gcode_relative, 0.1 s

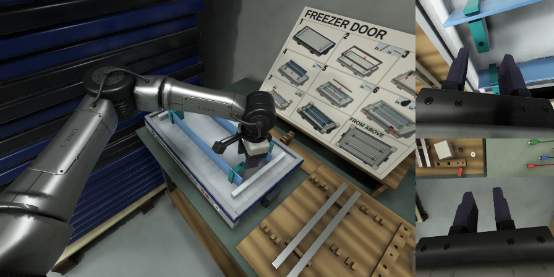R 303 -321 383, 39 0 -92, -1 -100 0, 25. L 551 209 151, 0 0 -100, 54 84 0, 44. Base. Head 44 48. Camera 217 54 621, 48 46 -74, 69 -72 0

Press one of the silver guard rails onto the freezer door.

T2 G91 G1 X1.3 Y-6.6 Z0.2 A0.0 B0.0 C-4.2 S44.5
